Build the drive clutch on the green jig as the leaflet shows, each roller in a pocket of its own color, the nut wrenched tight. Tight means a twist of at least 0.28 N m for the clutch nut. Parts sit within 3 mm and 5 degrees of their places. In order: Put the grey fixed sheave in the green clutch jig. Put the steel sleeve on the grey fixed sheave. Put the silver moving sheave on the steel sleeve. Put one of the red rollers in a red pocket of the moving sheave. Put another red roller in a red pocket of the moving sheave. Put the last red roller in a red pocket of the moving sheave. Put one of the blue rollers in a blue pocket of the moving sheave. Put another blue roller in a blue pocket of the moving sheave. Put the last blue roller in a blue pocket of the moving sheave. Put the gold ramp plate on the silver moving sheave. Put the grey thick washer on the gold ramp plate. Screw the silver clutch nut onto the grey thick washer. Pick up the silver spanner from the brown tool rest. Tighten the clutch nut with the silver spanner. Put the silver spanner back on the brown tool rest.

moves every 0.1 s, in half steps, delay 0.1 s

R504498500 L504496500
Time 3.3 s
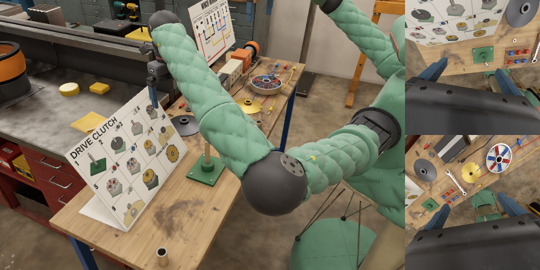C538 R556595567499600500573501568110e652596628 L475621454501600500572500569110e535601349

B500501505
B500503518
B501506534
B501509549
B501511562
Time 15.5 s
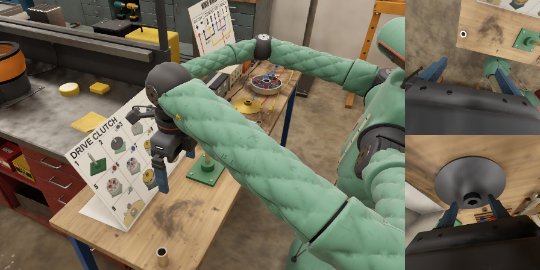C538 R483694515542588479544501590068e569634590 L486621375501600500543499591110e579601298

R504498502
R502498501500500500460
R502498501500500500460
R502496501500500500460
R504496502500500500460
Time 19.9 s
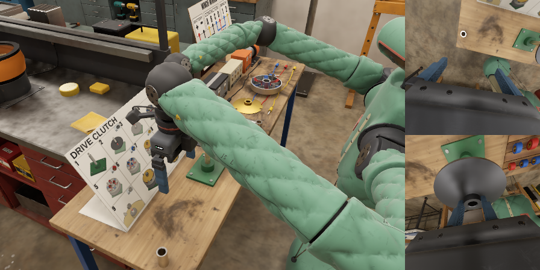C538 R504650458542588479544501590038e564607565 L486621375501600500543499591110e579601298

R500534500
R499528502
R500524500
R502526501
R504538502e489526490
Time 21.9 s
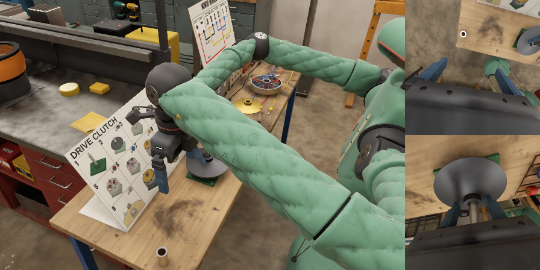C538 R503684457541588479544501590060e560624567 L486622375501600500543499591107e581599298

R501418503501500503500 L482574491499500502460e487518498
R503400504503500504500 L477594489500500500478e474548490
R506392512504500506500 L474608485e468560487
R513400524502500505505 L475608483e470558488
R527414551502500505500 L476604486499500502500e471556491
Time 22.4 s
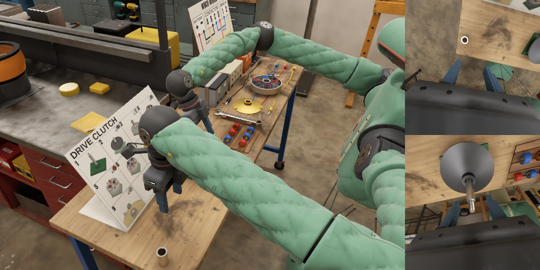C538 R503661459538590480544501590060e563613567 L479645372502600500542499591052e580604297

R539436576502500505500 L478602490e472554493
R549462592502500505500 L478604490e471556495
R554486595503500504497 L477600489e472552498
R556502596503500504500 L481582489
R556506596503500504500e550506580 L488560488
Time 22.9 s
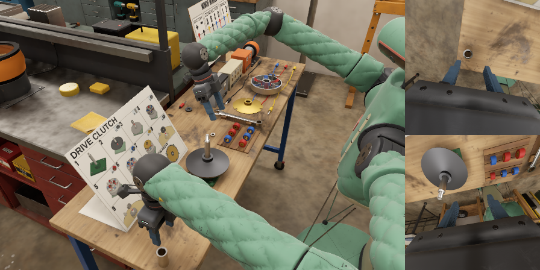C538 R514651479534592482544501590065e575603585 L473673369501600500542499591052e575616294

R554506599503500504500e553506579 L497528492
R553510598503500504500e551510573
R553512598503500504500e554514572 L504496500
R552512596503500504500e557514570
R549510592503500504500e558516563 L502498501
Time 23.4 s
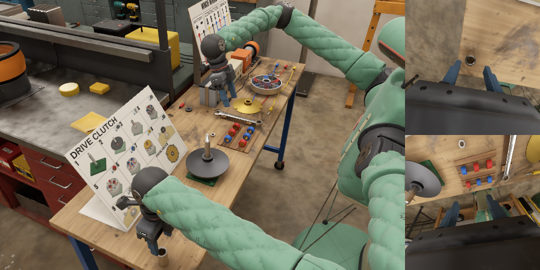C538 R527654505530594484544502590062e592604608 L472679368501600500542500591052e575618294

R546510589503500504500e558516559
R541510575503500504500e550516548
R532504553e532512531
R517500528502500501500
R506498510
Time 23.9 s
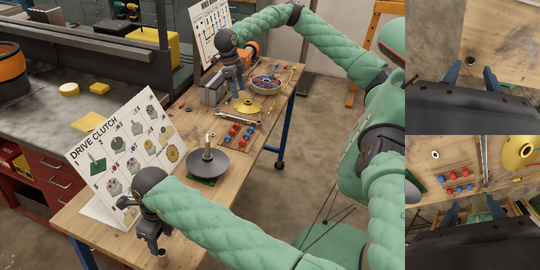C538 R537657523527595485544501590062e607607623 L471679368501600500542500591052e574618294

hold
R502498501
hold
hold
L506494501
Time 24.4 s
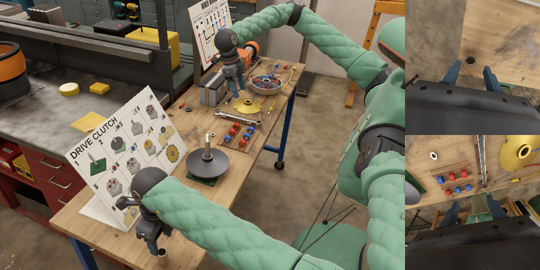C538 R537657524527595486544501590062e608607624 L471679368501600500542500591052e574618294

R503498504 L507492499
L508492497
hold
hold
hold
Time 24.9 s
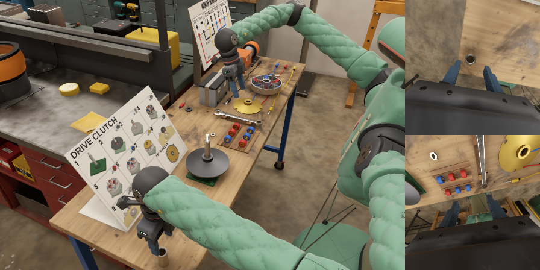C538 R537657524527595485544501590062e609607624 L472678367501600500542500591052e575617294

L499514497
L497532496
L498542495
L502540496
L504534497
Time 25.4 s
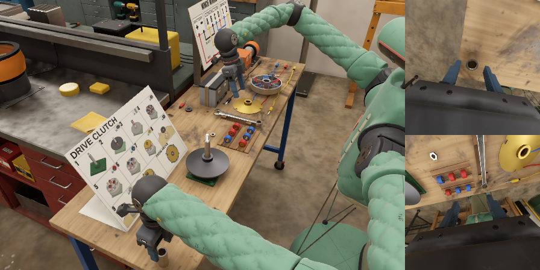C538 R537657524527595486544501590062e608607624 L471685366501600500542500591052e574619294

L504526500
L504514500
hold
L502496501
L502496501500500500460
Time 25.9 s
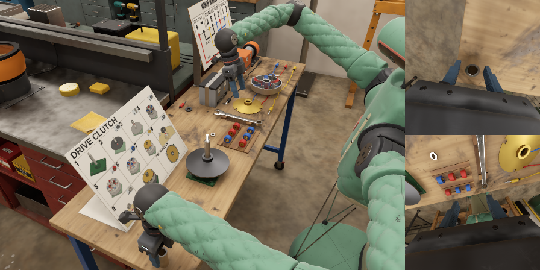C538 R537657524527595486544501590062e609607624 L471691366501600500542500591052e574620294

L503496499500500500460
L504496500500500500460
L504496500500500500471
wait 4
L502496501
hold
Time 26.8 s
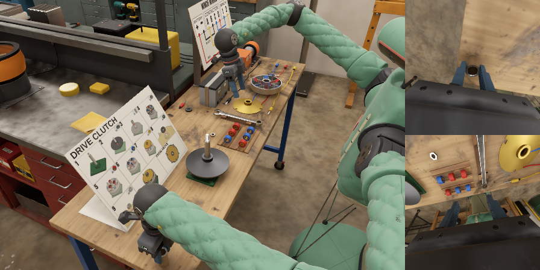C538 R537657524527595486544501590062e609607624 L471691366501600500542499591029e574621294

L503496499
hold
hold
L505474504
L506452514
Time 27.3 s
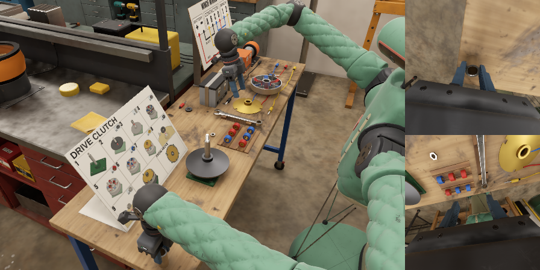C538 R537657524527595486544501590062e609607624 L471691366501600500542499591029e574621294

L519442540499500502500
L531444566e472528509
L532454571e464536510
L526464561e461558508
L522470555e461538512
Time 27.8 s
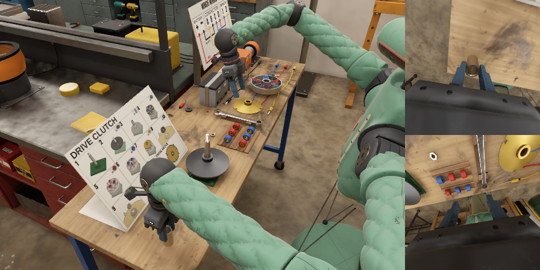C538 R537657524527595485544501590062e609607624 L475679377500600499542501591029e570623295

L527466564e471470524
L534456581e476396540
L540450597e476374550
L539450599e473384556
L538452596e474394559
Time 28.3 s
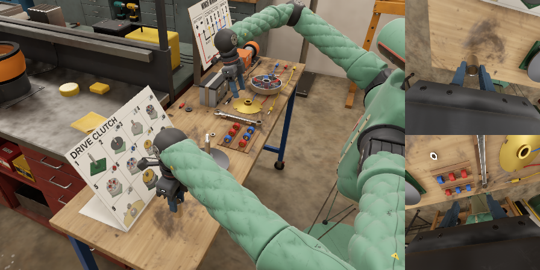C538 R537657524527595486544501590062e609607624 L482670396501600499542501591029e564615301

L538454592e475404561
L538454592e474408563
L538454592e474414568
L537454593e473416574
L536456597e474420578
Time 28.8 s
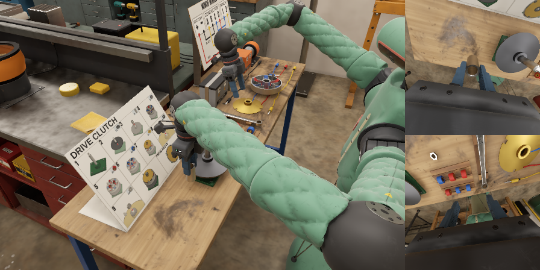C538 R537657524527595486544501590062e608607624 L490659420501600499542500591029e559591315

L535454599e474420581
L536456595
L537458593
L536464591
L532476582
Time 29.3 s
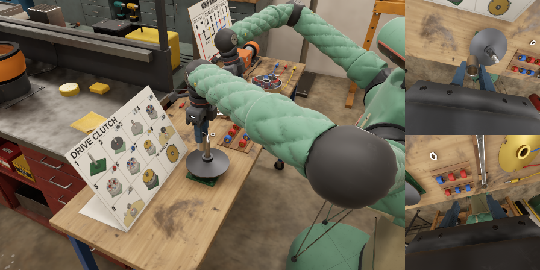C538 R537657524527595486544501590062e608607624 L499649444501600499542500591029e555572333

L523492562
L515500538
hold
L503494504502500501500
hold
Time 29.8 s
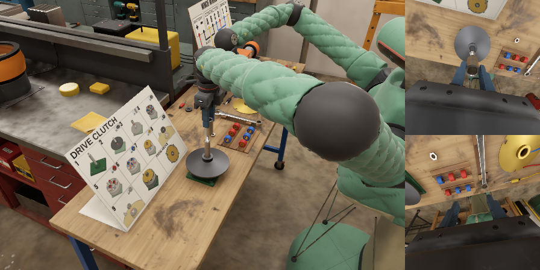C538 R537657524527595485544501590062e608607624 L504647458501600499542500591029e553564344

hold
L504496502
hold
L501498503
hold
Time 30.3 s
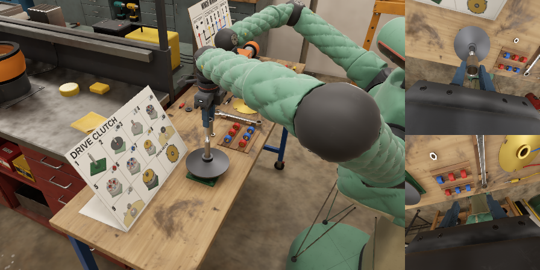C538 R537657524527595485544501590062e608607624 L504647458501600500542500591029e553564344

hold
hold
L502512501
L498528499
L499534497
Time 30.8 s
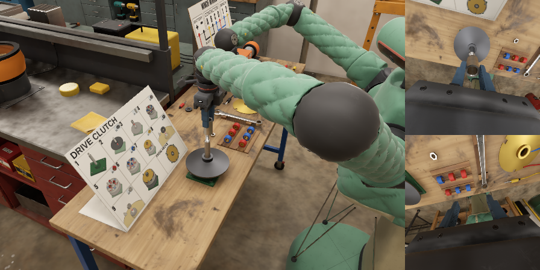C538 R537657524527595486544501590062e608607624 L503648458500600500542500591029e552565345

L499530497
L503526499
L504528502
L503540504
L503558504
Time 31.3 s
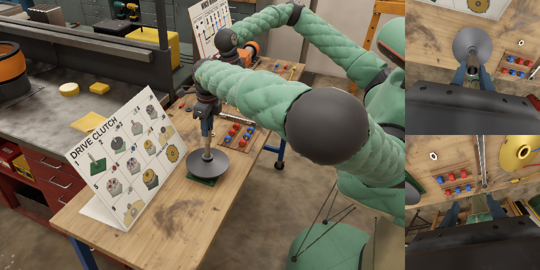C538 R537657524527595486544501590062e608607624 L503657458501600500542500591029e550567345

L502560501
L503550499
L503538499
L503524499
L503510499
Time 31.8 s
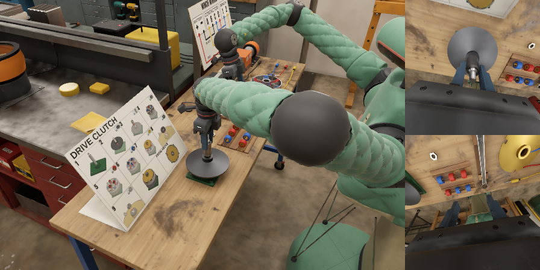C538 R537657524527595486544501590062e608607624 L502671458501600500542500591029e545570348

hold
hold
L503498499500500500517
hold
hold
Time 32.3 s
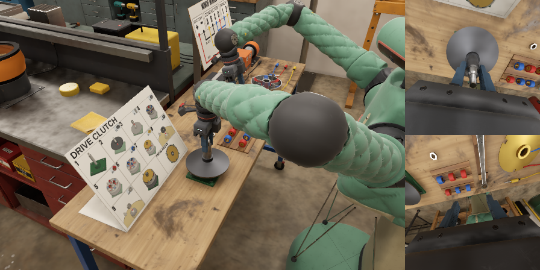C538 R537657524527595485544501590062e608607624 L502673458501600500542499591041e544570348

hold
R507500512 L504482502
R518506531501500503500 L504458502
R531512555504500506500e543516536 L503430504
R543516576505500509500e562518547 L503406504
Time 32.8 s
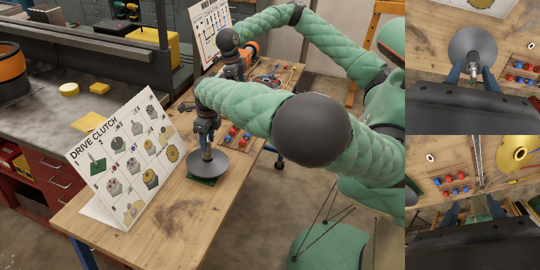C538 R539658528526595486544501590062e611608626 L502668458501600500542499591046e545569347

R551518589505500509500e576522554 L496398489
R553518592503500508500e581526552 L485408466
R550520590505498509500e583528549 L469436439
R547520591505500509500e586530548 L458470416
R547522591505500509500e587532544 L454496402
